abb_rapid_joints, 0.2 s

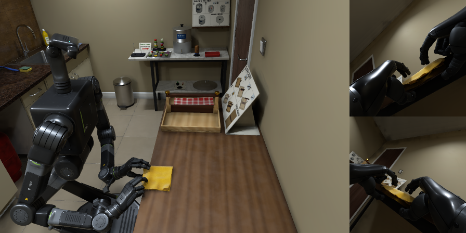R joints -26 17 11 110 136 -53 -110, 333 -189 -7, 65 66 -38, 29 24 93, 49, tips 15 14 124, 24 79 125, 7 79 125, -10 40 66, -21 39 59. L joints 9 4 -78 88 -111 -76 103, 342 -100 -7, 97 -9 -22, -22 2 -97, 50, tips 14 -15 124, 24 -79 125, 7 -79 125, -10 -40 66, -22 -39 59. Torso joints 253. Base. Camera 518 -932 833, -3 84 -54, 100 0 -4
T_ROB_R: MoveAbsJ [-25.8,17.0,11.0,109.6,135.8,-53.0,-110.2], vmax, fine, tool0;
T_ROB_R: g_MoveTo 49.4;
T_ROB_R: Set_thumb [14.7,14.4,124.3];
T_ROB_R: Set_index [23.8,78.7,125.3];
T_ROB_R: Set_middle [6.6,78.7,125.4];
T_ROB_R: Set_ring [-10.0,39.8,65.7];
T_ROB_R: Set_little [-21.4,39.3,59.4];
T_ROB_L: MoveAbsJ [9.5,4.3,-78.1,87.6,-110.5,-76.0,102.6], vmax, fine, tool0;
T_ROB_L: g_MoveTo 49.7;
T_ROB_L: Set_thumb [14.5,-14.6,123.9];
T_ROB_L: Set_index [23.8,-79.4,125.3];
T_ROB_L: Set_middle [6.7,-79.2,125.2];
T_ROB_L: Set_ring [-10.4,-40.0,66.1];
T_ROB_L: Set_little [-21.7,-39.0,59.2];
Set_torso [253.2];
Set_base [0.0,0.0,0.0];

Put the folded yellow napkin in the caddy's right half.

T_ROB_R: MoveAbsJ [-25.2,15.7,11.2,108.9,135.9,-54.1,-112.0], vmax, fine, tool0;
T_ROB_R: g_MoveTo 40.6;
T_ROB_R: Set_thumb [15.2,20.0,124.3];
T_ROB_R: Set_index [23.8,75.7,125.3];
T_ROB_R: Set_middle [6.6,75.8,125.4];
T_ROB_R: Set_ring [-10.0,40.8,65.2];
T_ROB_R: Set_little [-21.2,39.3,59.3];
T_ROB_L: g_MoveTo 43.4;
T_ROB_L: Set_thumb [15.0,-18.6,123.9];
T_ROB_L: Set_index [23.8,-76.9,125.3];
T_ROB_L: Set_middle [6.7,-76.7,125.2];
T_ROB_L: Set_ring [-10.4,-39.9,66.2];
T_ROB_L: Set_little [-21.6,-39.0,59.1];
Set_base [0.2,0.0,0.0];
